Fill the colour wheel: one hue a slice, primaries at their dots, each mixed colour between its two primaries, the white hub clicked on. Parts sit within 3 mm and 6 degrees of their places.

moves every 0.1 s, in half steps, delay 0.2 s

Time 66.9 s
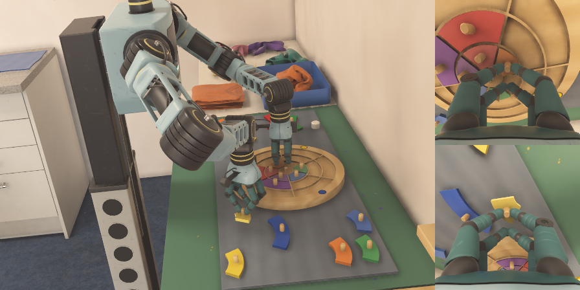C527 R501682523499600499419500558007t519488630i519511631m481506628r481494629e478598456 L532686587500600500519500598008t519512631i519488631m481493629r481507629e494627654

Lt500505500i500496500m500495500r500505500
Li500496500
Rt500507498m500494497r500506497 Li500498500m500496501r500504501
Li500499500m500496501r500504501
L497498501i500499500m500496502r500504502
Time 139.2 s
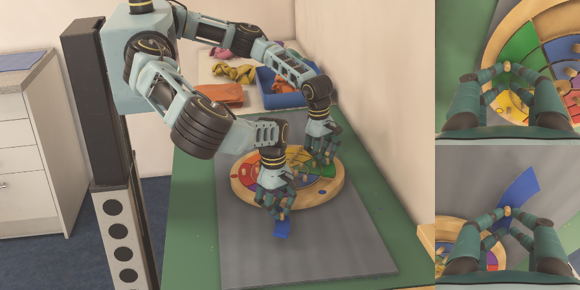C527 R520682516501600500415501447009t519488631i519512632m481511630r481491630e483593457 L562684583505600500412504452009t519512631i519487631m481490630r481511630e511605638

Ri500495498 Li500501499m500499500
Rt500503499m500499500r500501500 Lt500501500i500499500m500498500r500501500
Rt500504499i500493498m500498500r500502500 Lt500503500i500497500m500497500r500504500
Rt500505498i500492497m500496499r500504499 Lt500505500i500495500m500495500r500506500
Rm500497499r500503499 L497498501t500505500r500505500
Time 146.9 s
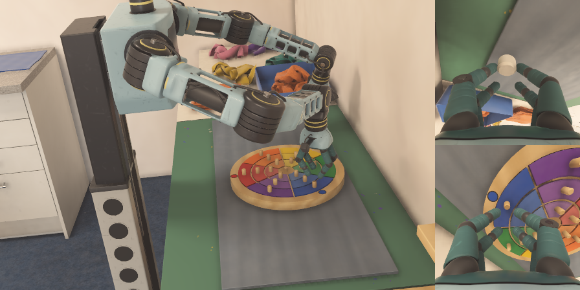C527 R552678555500600503413499550019t519482631i519518631m481517631r481483631e511605490 L567683666484595526415500447027t519521631i519477632m481479631r481521631e506600664

R497498497t500495500i500506500m500506500r500494500 L495496496i500502499
R493490487t500483500i500517500m500518500r500482500 L490480484
R488480471t500481500i500520500m500520500r500480500 L483462466
R479476452498500499500 L470450436
R470474434 L457446409
R465476418 L444456384
R462474407497500501500i500501500 L437468367
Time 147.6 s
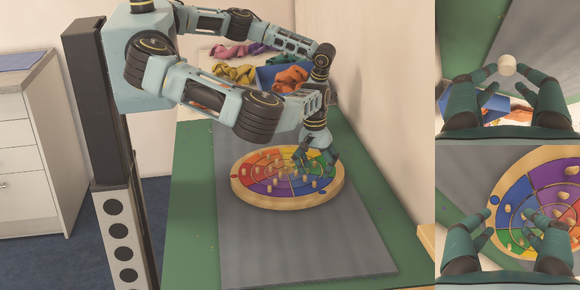C527 R551676552501600503413499550054t519465632i519535631m481534631r481465631e509604486 L565679662484595526415500447027t519521631i519477631m481478631r481522631e505598667

R459472402 L431482359
R459470402 L430488355
R459468403497500501500 L431492353
R457468403 L433494351
R456466405 L434498350
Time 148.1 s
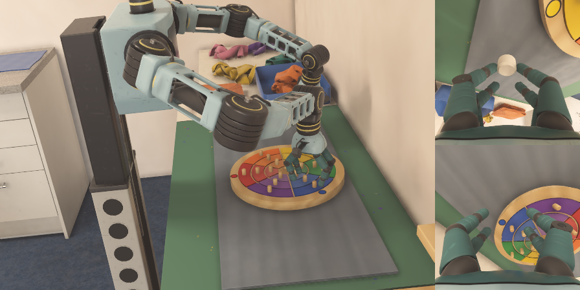C527 R544671534501600502413500550059t519463631i519538631m481538631r481462631e499599471 L554672636484595526415501447027t519521631i519477631m481478631r481522631e506596667

R456464405497500503500 L432502349
R458464405 L431506351
R460466406 L434510356
R465468412497500501500 L440516370
R467472423 L450520390
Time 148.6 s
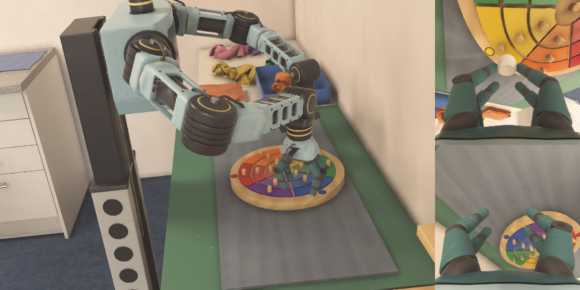C527 R535664514500600501413500550059t519463631i519538631m481538631r481462631e485592458 L541672605484595526415500447027t519521631i519477631m481478631r481522631e511599653

R472478441497500501500 L461524417
R479482460 L472524443
R486488479 L483516467
hold
hold
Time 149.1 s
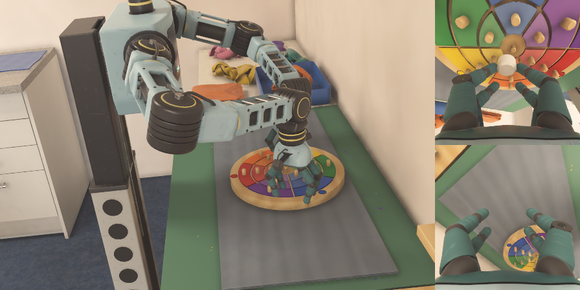C527 R529659499500600500413500550059t519463631i519538631m481538631r481462631e471586451 L531676583483595526415500447027t519521631i519477631m481478631r481522631e512604637

hold
L497500501
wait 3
R498498506 L498500506
hold
hold
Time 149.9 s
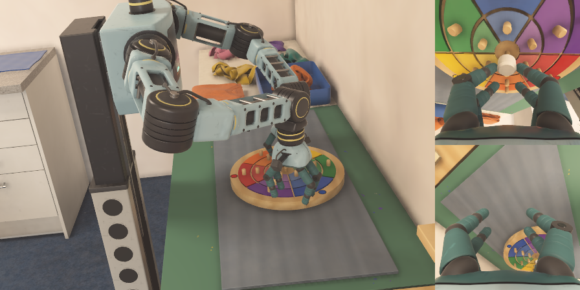C527 R529658497499600500413500550059t519463631i519538631m481538631r481462631e470585451 L530678581484595526415500447027t519521631i519477631m481478631r481522631e512605635

hold
hold
L497508501
L496516501499500502500
L496520501
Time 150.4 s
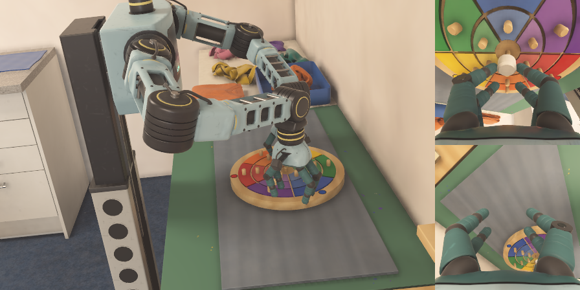C527 R529658498500600500413500550059t519463631i519538631m481538631r481462631e470586451 L530678582484595526415500447027t519521631i519477631m481478631r481522631e512605636

L497520501
L497518501
L497518501
L497516501
L497514501t500499500i500501500
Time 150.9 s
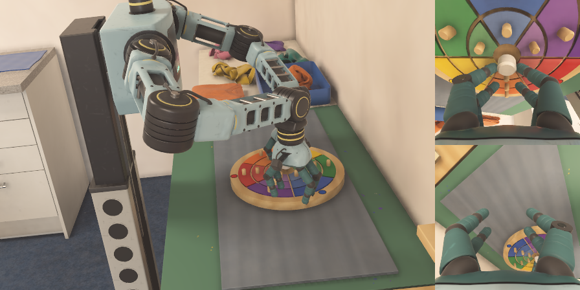C527 R529658498499600499413500550059t519463631i519538631m481538631r481462631e470586451 L530682582482595526415499447027t519521631i519477631m481478631r481522631e511606634

L497510501t500500499
Lt500502500i500498500m500499500r500501500
Lt500504500i500496500m500496500r500504500
Lt500505500i500495500
Lt500505500i500498500r500504500
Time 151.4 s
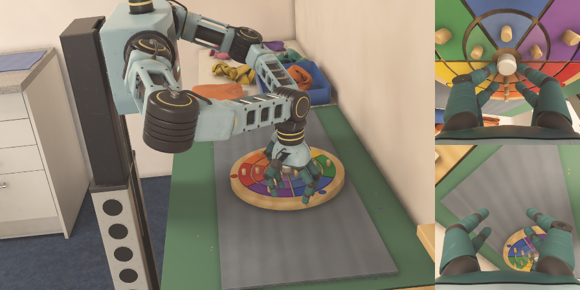C527 R529658498500600499413500550059t519463631i519538631m481538631r481462631e470586451 L530684582483595526415499447028t519521631i519477631m481477631r481522631e510607634

Li500499500m500498500
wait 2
L500496500
L500492500
L500482500
L497472501t500495500i500505500m500505500r500495500
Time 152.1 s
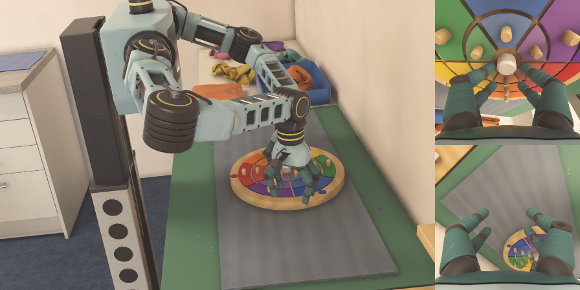C527 R529658498499600499413500550059t519463631i519538631m481538631r481462631e470586451 L530684582483595526415499447037t519527631i519473631m481473631r481526631e510607634

L497468501
L497472501t500495500i500505500m500505500r500495500
L497480501t500495500i500505500m500505500r500495500
L497486501t500495500i500505500m500505500r500495500
Lt500495500i500505500m500505500r500495500
